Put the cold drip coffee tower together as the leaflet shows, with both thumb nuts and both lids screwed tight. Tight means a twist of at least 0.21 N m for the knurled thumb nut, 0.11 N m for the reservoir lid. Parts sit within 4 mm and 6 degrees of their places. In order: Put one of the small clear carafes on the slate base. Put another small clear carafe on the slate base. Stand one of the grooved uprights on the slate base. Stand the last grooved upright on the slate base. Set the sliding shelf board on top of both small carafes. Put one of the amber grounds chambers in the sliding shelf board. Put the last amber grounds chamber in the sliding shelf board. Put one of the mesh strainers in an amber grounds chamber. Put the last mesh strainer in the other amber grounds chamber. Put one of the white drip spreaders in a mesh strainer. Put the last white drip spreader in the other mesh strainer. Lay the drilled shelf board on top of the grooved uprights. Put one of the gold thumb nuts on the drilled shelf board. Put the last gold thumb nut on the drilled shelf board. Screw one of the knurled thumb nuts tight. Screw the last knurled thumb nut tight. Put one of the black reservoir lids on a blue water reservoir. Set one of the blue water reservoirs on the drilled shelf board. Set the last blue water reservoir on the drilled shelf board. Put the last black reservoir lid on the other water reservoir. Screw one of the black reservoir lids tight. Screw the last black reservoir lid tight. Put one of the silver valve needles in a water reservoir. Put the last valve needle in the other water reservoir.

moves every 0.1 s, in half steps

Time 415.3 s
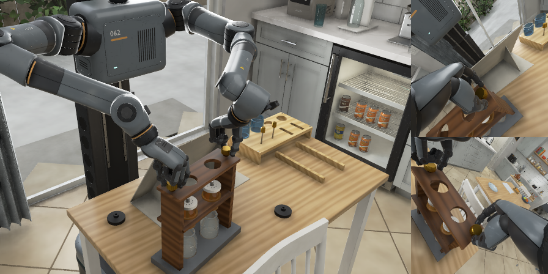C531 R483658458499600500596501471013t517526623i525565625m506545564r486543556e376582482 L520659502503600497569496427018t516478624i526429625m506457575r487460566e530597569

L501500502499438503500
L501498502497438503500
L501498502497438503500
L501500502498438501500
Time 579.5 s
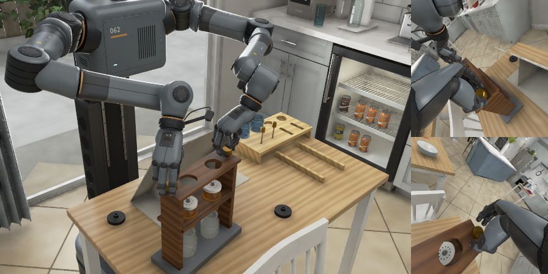C531 R483658459500600501484501401048t516514623i526579624m506579625r487540566e398592478 L520659503500600500582500557020t517474624i525437624m506436624r486457556e549603602

R501498502500444500500e454482501
R501500502500438500500
R501500502499438498500
R499502503501438497500
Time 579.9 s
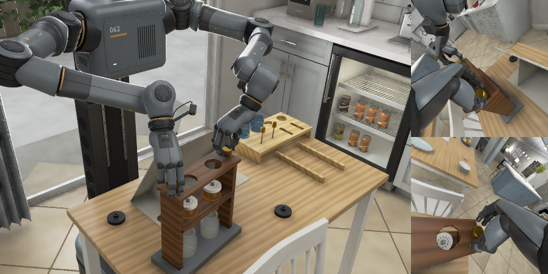C531 R483658459500600500529500404048t516514623i526579624m506579625r487540566e388589478 L520659503500600500582500557020t517474624i525437624m506436624r486457556e548603602

R500500500502438499500
R502498499500438500500
R501498502499438498500e463480511
R499500503501438497500
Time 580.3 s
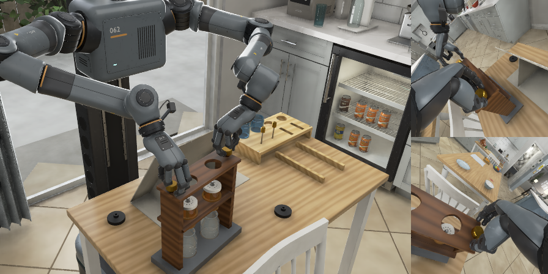C531 R483658460500600500569500428048t516514623i526579624m506579625r487540566e379586480 L520659503500600500582500557020t517474624i525437624m506436624r486457556e548603602

R501498502502438499500
R500498500502438499500
R500500500502438499500
R499500498500440500500 Lt501474492i500511497m500514494
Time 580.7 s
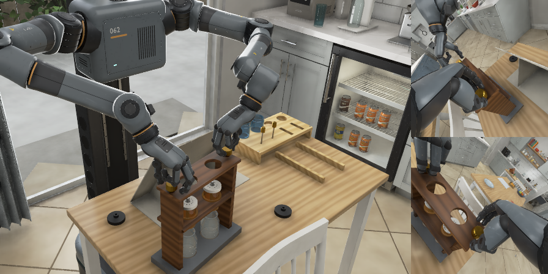C531 R483659460499600501594501466048t516514623i526579624m506579625r487540566e376582481 L520659503500600500582500557020t517474624i525437624m506436624r486457556e549603602

R498500501500440500500
R498500501500438500500
R500500500500436500500
R501498502500436500500
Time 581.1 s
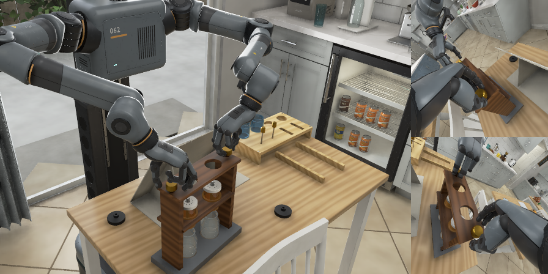C531 R483659460499600500599501512048t516514623i526579624m506579625r487540566e378581481 L520659503500600500582500557021t517474624i525437624m506436624r486457556e549603602

R499500503502438499500
R499500503502438499500e535522490
R499500503500436500500
R498500501501436502500
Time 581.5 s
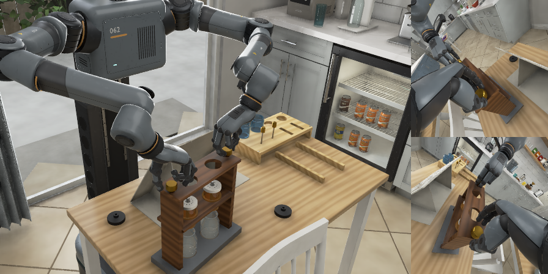C531 R483658460500600500584500555048t516514623i526579624m506579625r487540566e385586479 L520659503500600500582500557021t516474624i525437624m506436624r486457556e549603602

R498502501501438502500
R498500501501438502500
R497500499501438502500e561516498
R499500498500438500500
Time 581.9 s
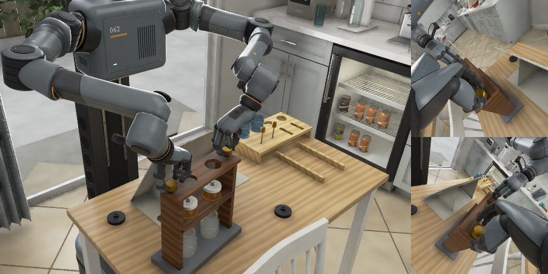C531 R482658460500600501550499587048t516514623i526579624m506579625r487540566e397591478 L520659503500600500582500557021t516474624i525437624m506436624r486457556e549603602

R500500500500438500500
R498502501499438503500
R499500498498438501500
R499500498498440501500e563502510
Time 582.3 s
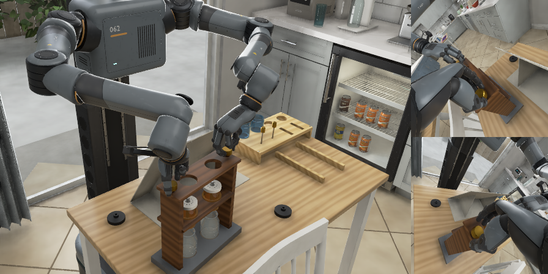C531 R482658460500600501506499600048t516514623i526579624m506579625r487540566e410594479 L520659503500600500582500557021t516474624i525437624m506436624r486457556e548602602

R499500498498446501500
R499500498499468503500
R500500500
hold
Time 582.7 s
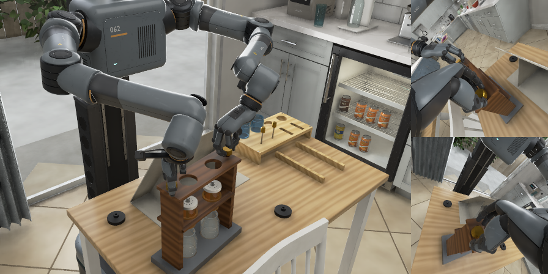C531 R482658460499600500486499599048t516514623i526579624m506579625r487540566e417594480 L520659503500600500582500557021t516473624i525437624m506436624r486457556e548602602

hold
hold
Rt500505500i500495500m500495500
Lt503474491i500511496
Rt500505500m500495500
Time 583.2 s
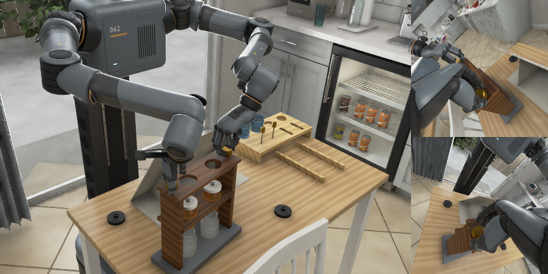C531 R482658460499600500486500599041t516518623i526575624m506575625r487540566e417594480 L520659503500600500582500557021t517474624i525437624m506436624r486457556e548602602

Rt500504500i500496500m500495500
Rt500504500i500496500m500495500
Rt500504500m500495500
Rt500504500i500496500m500495500
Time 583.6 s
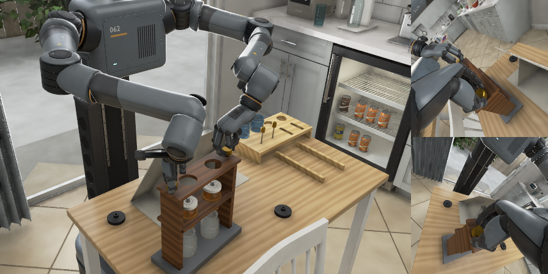C531 R482658460499600500486500599031t517522624i526571624m506569625r487540566e417594480 L520659503500600500582500557020t517473624i525437624m506436624r486457556e548602602

Rt500504500m500495500
Rt500504500i500496500m500495500
Rt500499500i500496501m500494500
R500500500500512500500m500500499
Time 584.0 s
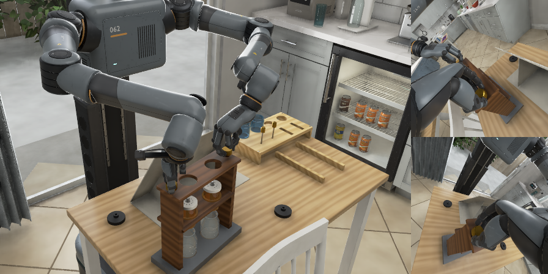C531 R482658460499600500486500599025t516524624i525566625m506565625r487540566e417594480 L520659503500600500582500557020t517473624i525437624m506436624r486457556e548602602

R500500500500532500500i500495500
R500500500499544498500i499493499m500501499
R500500500499550498500t501503500i500498500m500499500e452490489
R500500500500550500500t501509498i500497499m500496499r500500499
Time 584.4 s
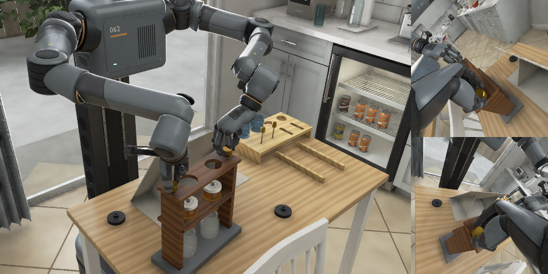C531 R482658460499600500511500599025t516522624i525562625m506566624r487540566e409593479 L520659503500600500582500557020t517473624i525437624m506436624r486457556e549603602

R500500500500550500500t501514497i500496498m500494498r500500497
R502500499502550499500t501517496i499493498m500491497
R502498499502550499500t501511498i500495499m500493498r500500497
R502498499499552498500r500500497e449482499
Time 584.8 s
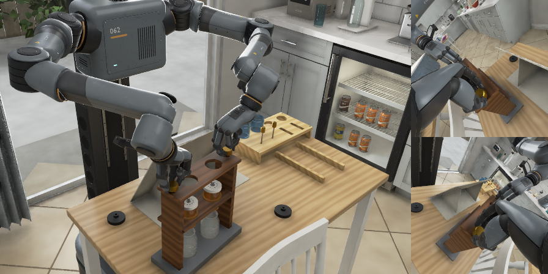C531 R482658460499600501551500586022t516526623i525562625m506566625r487540563e398592478 L520659503500600500582500557020t517473624i525437624m506436624r486457556e549603602

R500498500499550498500
R500498500500550500500i500495498r500500497
R500500500500550500500t502512497i500494498m500492497
R502500499499550498500t501511497i500495498m500493497r500501497
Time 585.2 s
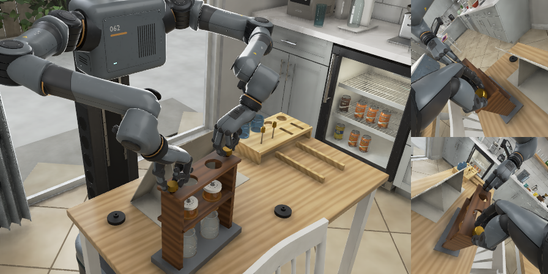C531 R483658460499600501579500561022t516525623i525562625m506566625r487540560e389588478 L520659503500600500582500557020t517473624i525437624m506436624r486457556e548602602

R502500499499550498500e463474509
R500500500500550500500t501512497i500494498m500492497r500501498
R499498498500550500500t501511498i500495499m500493498r500501499
R501498496498550501500t501512497i500494498m500492497r500501499
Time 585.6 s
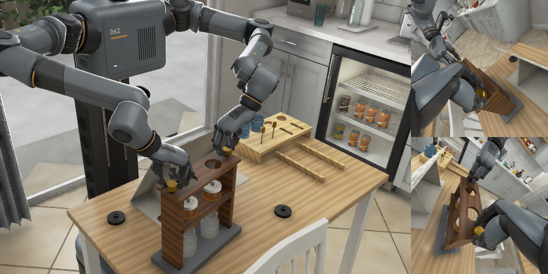C531 R483659460499600501596500528022t517526623i525562625m506566625r487542557e381583480 L520659503500600500582500557020t517473624i525437624m506435624r486457556e549603602

R501500496498550501500t501514497i499493498m500491497r500501499
R499500498500550500500m500491496
R499500498500552500500
R499500496500550500500
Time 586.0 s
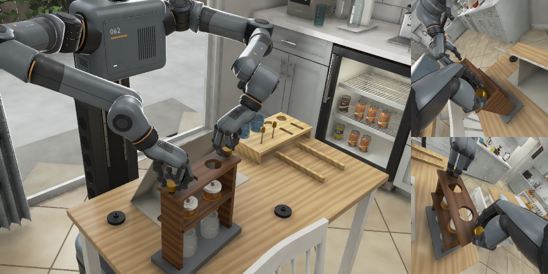C531 R483659460499600501600501491021t517526623i525562625m506565624r486543556e378579481 L520659503500600500582500557020t517473624i525437624m506435624r486457556e549603602

R499500496500550500500
R499500496500552500500
R499498496498552501500
R499498496498552501500
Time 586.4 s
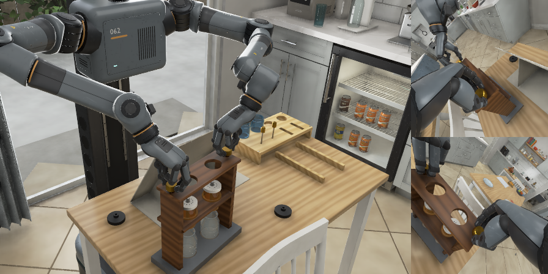C531 R483658460500600501589501455021t517526623i525562625m506565624r486543556e376581482 L520659503500600500582500557020t517473624i525437624m506435624r486457556e549603602

R501498496498552501500
R501498496500552500500
R499498496500550500500e521506493
R499498496498550501500
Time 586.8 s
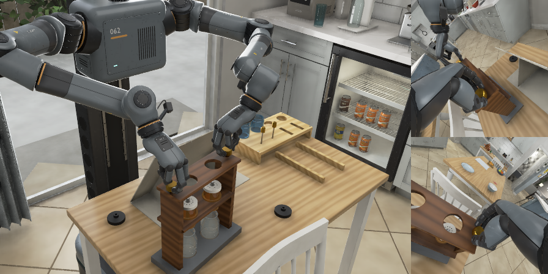C531 R484658460500600501566501425022t517526623i525562625m506565624r486543556e379584480 L520659503500600500582500557020t517473624i525437624m506435624r486457556e549603602

R499498496498550501500
R497498497500552500500
R497498499501550502500t500515496
R497498499499550503500e542504494
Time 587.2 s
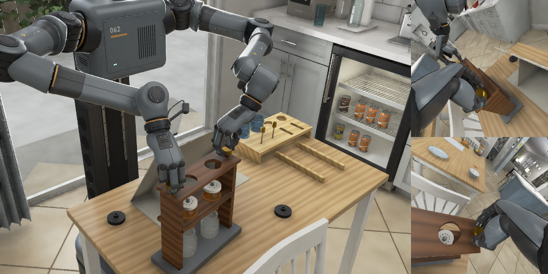C531 R484659459501600501539501408022t517525624i525562624m506565624r486543556e386586479 L520659503500600500582500557020t517473624i525436624m506435624r486457556e548603602

R497498499499550503500t499513497i500495499m500493498
R497498499501550502500t500511498i500496499
R497498497500550500500t500512497i500495498m500492497
R497498497500552500500t501514496i500494498
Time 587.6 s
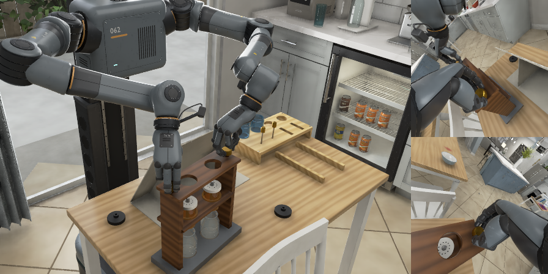C531 R484658459501600501497501400022t516525624i525562624m506565625r486543556e395588478 L520659503500600500582500557020t517473624i525436624m506435624r486457556e549603602

R497498499501550502500t501516496e544506499
R498498501501538502500
R498498501499518503500
hold
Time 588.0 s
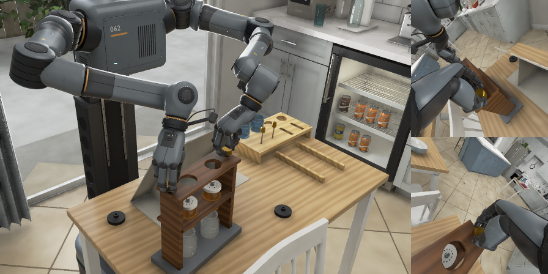C531 R484659459500600500470500404022t515525623i525561624m506565624r486543556e402589478 L520659503500600500582500557020t517473624i525436624m506435624r486457556e548602602

R496498501500500500500
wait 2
R498500501500500500500
hold
Rt503516496m500491496
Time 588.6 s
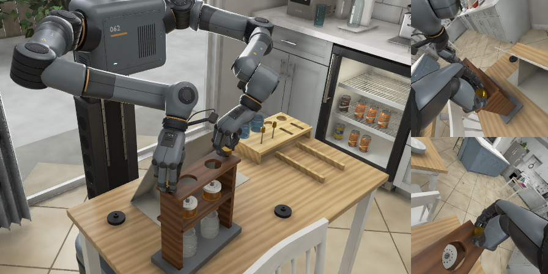C531 R484659459501600500470500405022t515525623i525561624m506565624r486543556e402590478 L520659503500600500582500557020t517473624i525436624m506435624r486457556e548602602

Lt502475492i500512496
Rt502510498i500497499m500495498
Rt500502500i500499500m500499500
Rt500499500i500501500m500501500
Rt500499500i500502500m500502500
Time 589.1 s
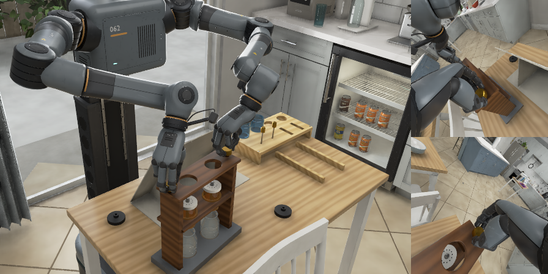C531 R484658458501600500470500405025t515523624i525562625m506566625r486543556e402590478 L520659503500600500582500557020t517473624i525436624m506435624r486457556e548602602

Rt500499500i500502500m500502500
Rt500498500i500503500m500503500
Rt500494500i501511500m500507500r500499503
Rt501489499i501515500m500511500r500499505
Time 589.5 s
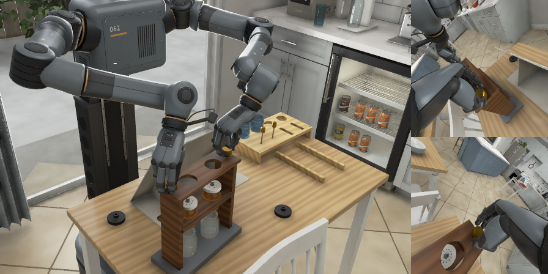C531 R483658459500600500470500405035t515519624i526570625m506571625r487542558e402590478 L520659503500600500582500557021t517473624i525437624m506435624r486457556e548602602

Rt501493500i501512500r500499505
Rt501497500r500499506
Rt501501500r500499505
Rr500499504
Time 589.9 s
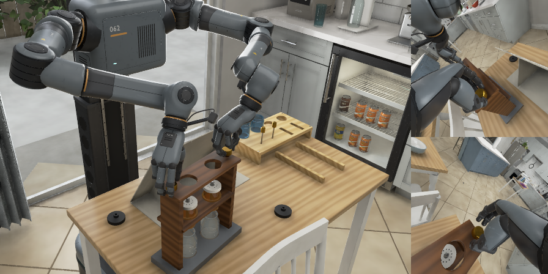C531 R483659459500600500470500405048t516514623i526579625m506579625r487540565e402590478 L520659503500600500582500557021t517473624i525437624m506435624r486457556e548602602

R500498500500496500500
R500498500500484500500r500500501
R500500500500470500500
R501500502502454499500
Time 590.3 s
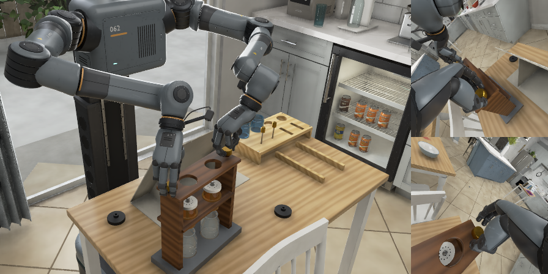C531 R484658459500600500486500401048t517514623i526579625m506579625r487540566e399589478 L520659503500600500582500557020t517473624i525437624m506435624r486457556e548602602

R501498502502442499500
R499498503500438500500
R499500503500438500500e449482505
R501502502500438500500
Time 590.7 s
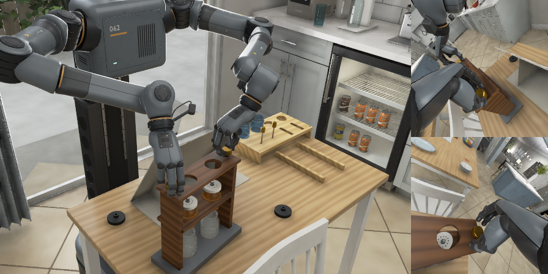C531 R484658459499600501531501405048t517514623i526579625m506579625r487540566e388586478 L520659503500600500582500557021t517473624i525437624m506435624r486457556e548602602

R501500502499436498500
R499500503501436497500
R500498500502438499500
R500500500502438499500
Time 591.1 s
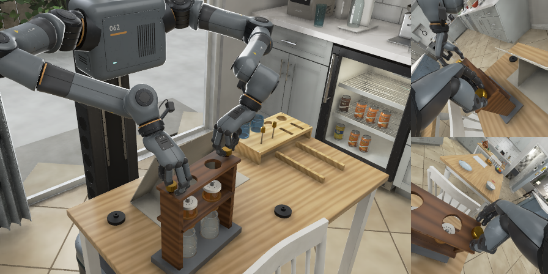C531 R484658460499600501571501430048t517514623i526579625m506579625r487540566e379584480 L520659503500600500582500557021t517473624i525437624m506435624r486457556e548602602

R500500500501438497500
R500500500501438497500e487476507
R500500500500438500500
R497498499500438500500 Li500511497
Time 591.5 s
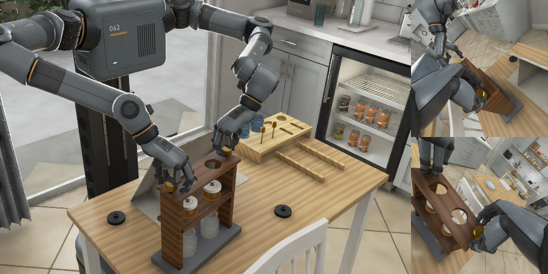C531 R483658460499600501595501470048t517514623i526579625m506579625r487540566e377580481 L520659503500600500582500557021t517473624i525437624m506435624r486457556e548602602

R497500499500438500500
R497500499500436500500
R501500502500436500500
R501498504501436502500
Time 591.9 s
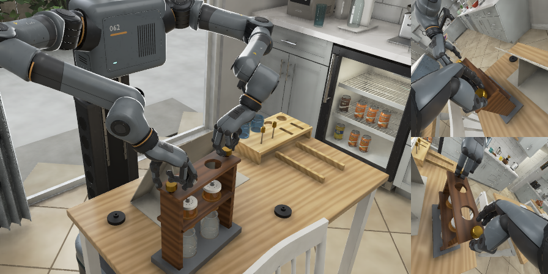C531 R483658460500600500599500516048t517514623i526579625m506579625r487540566e380578481 L520659503500600500582500557021t517473624i525437624m506435624r486457556e548602602

R499500503503436501500
R499500503502436499500
R499500503502436499500
R498500501501436502500
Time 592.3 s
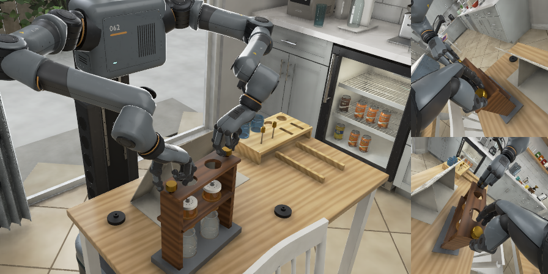C531 R483658460500600501581499559048t517514623i526579625m506579625r487540566e387585478 L520659503500600500582500557021t517473624i525437624m506435624r486457556e548602602

R498500501501436502500e556520495
R498502501501436502500
R499500498500438500500
R497500499500436500500
